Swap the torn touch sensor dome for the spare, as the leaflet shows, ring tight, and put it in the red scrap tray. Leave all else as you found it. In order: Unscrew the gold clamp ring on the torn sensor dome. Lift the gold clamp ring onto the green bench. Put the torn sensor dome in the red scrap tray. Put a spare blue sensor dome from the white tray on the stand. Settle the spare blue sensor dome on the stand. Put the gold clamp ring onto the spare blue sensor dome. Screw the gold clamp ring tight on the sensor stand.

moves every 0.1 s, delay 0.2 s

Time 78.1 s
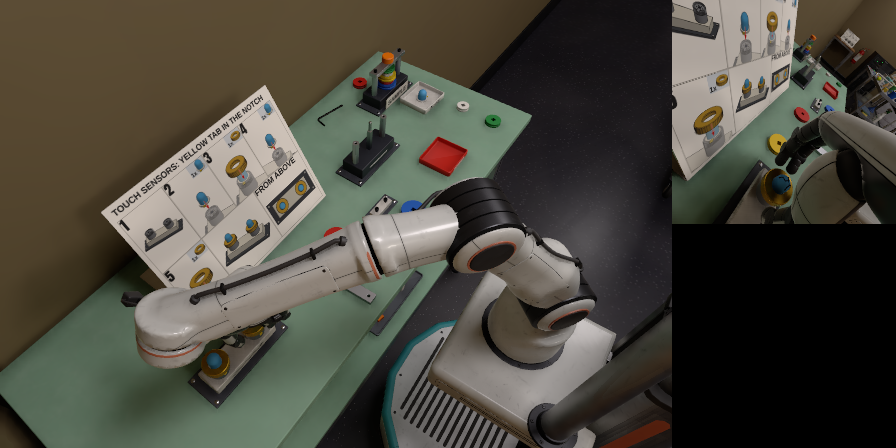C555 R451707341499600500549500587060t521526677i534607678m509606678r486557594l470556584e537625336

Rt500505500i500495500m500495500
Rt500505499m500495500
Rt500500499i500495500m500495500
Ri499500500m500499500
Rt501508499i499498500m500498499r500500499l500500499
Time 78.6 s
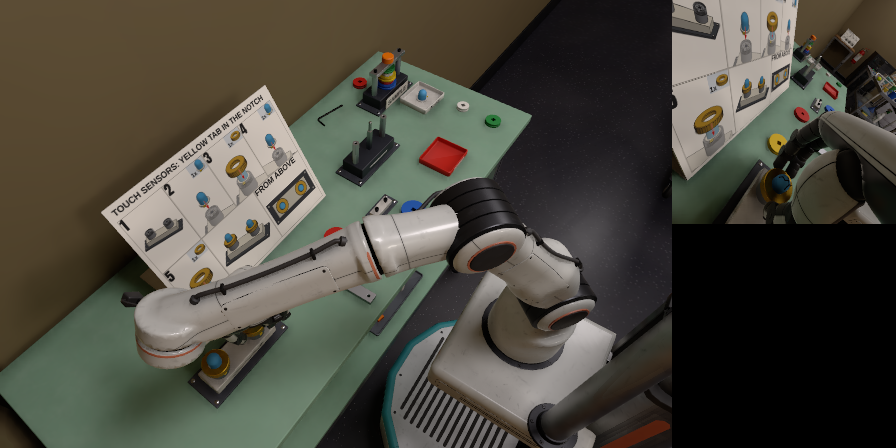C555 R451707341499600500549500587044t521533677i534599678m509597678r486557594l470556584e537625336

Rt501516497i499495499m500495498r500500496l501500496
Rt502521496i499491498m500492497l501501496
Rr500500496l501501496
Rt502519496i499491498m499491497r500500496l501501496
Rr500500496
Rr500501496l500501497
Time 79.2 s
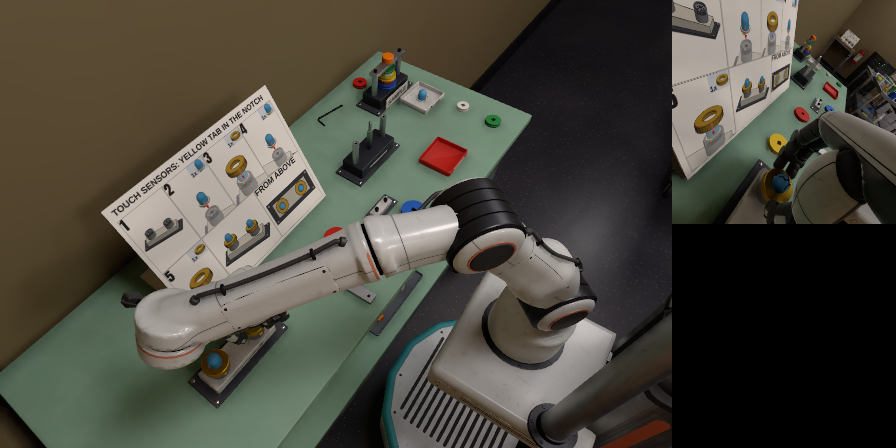C555 R451707341499600500549500587041t521535676i534598678m509597678r486557588l470557579e537625336

Rr500501496l500501497
R501499501500496500500
R501499501500490500500r499501496l500501497
R502498501500482500500
R502498501500474500500
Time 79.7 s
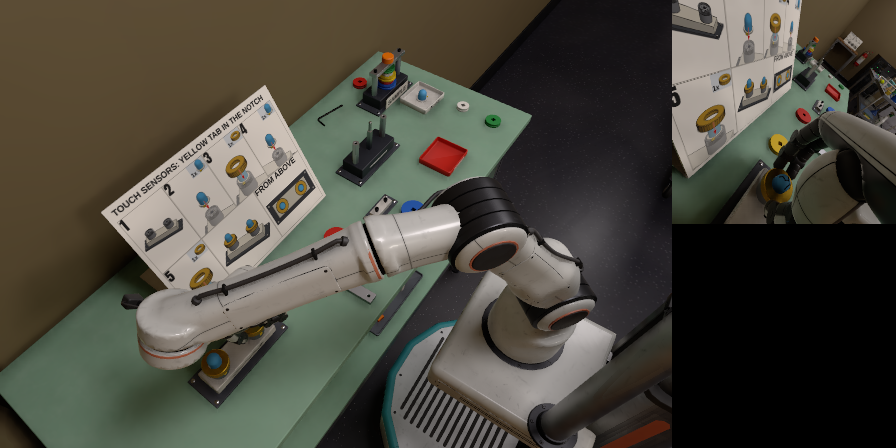C555 R451707341500600500545500589041t521535676i533598678m508596677r486558583l470558575e538625336

R501498501501469501500t501519496r500502498l500501499
R501498500500468501500
R501498500500468501500
R501498500500468501500
R501498500500468501500
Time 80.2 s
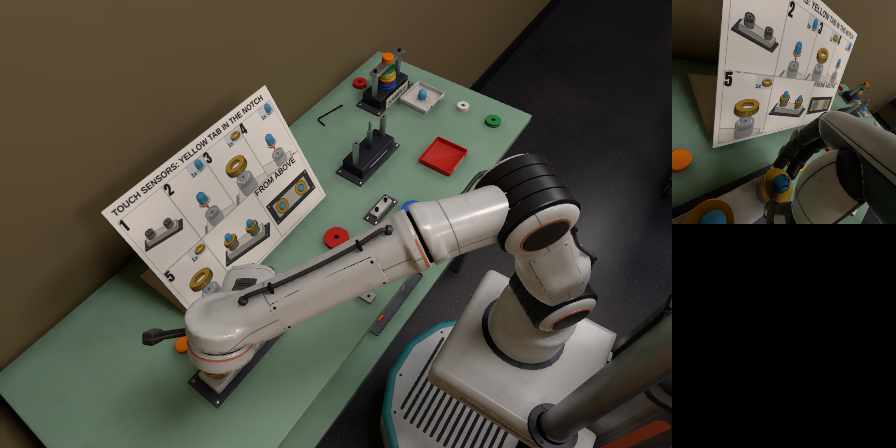C555 R451707342500600499489501599041t522535677i533598678m508596677r486560579l469560572e554615339

R501498500500468501500
R501497500500467501500
R501497500500468501500
R501498500499469501500
R501497500499468501500
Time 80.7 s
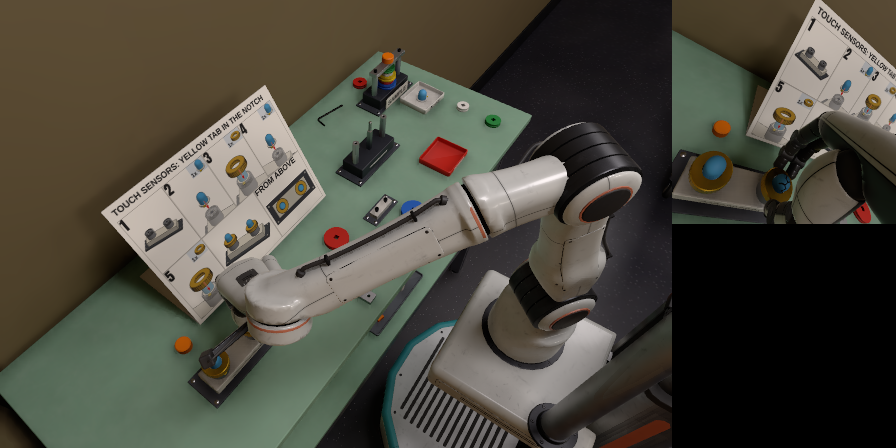C555 R451707342501600500434501575041t521535676i533598678m508596678r486560579l469560572e570609345

R501497500499469501500
R502498500499471501500
R502498500499473501500
R501498500499476501500
R501498500499479501500
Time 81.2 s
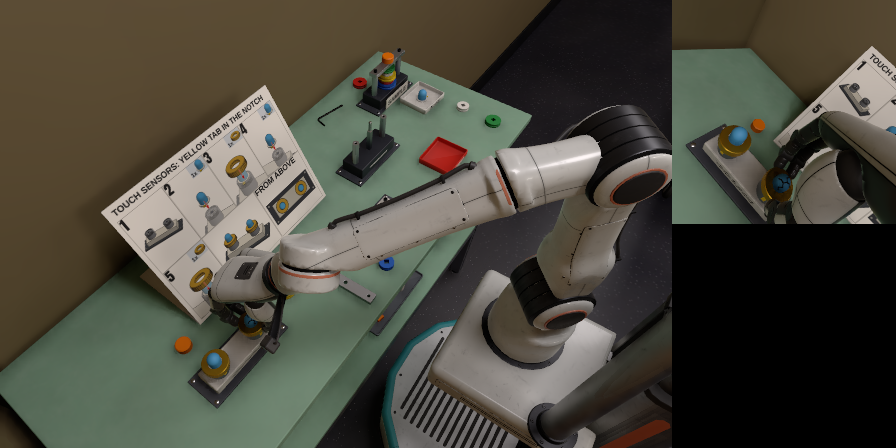C555 R451707343501600500405501532041t521536676i534599678m508597678r486560579l469560572e579608348

R501498499499480501500
R501498499498481500500
R501498500498481500500
R501498500499481500500
R501498500499480500500
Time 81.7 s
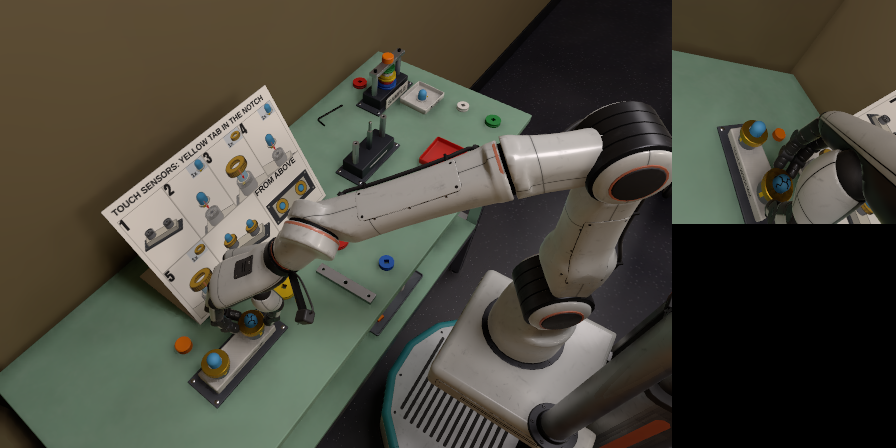C555 R451707342501600500401501489041t520536676i533599678m508597678r486560579l469560572e580607350

R501499500499479500500
R501499500499478500500
R501499500499475500500
R501499500499472500500
R501499500499470500500
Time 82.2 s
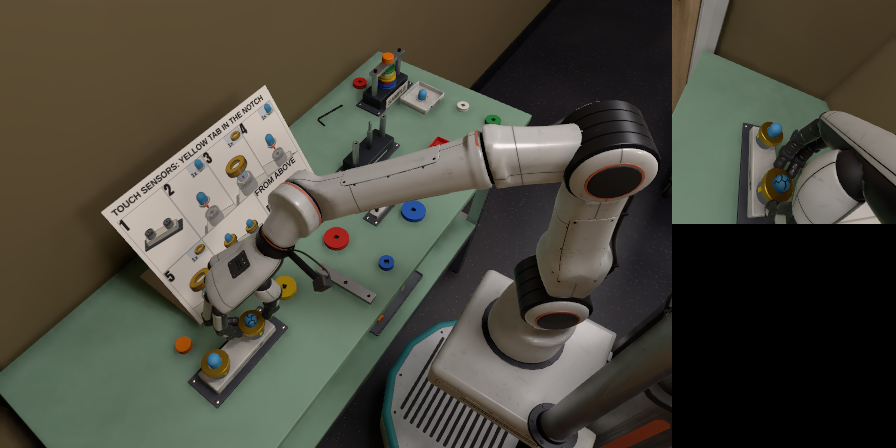C555 R450707342501600501411501455041t520536676i534599678m508597678r486560579l469560572e576608351

R501499500499469500500
R500499500499469499500
R500500501499468499500
R500500501499472499500
R501500502500479499500
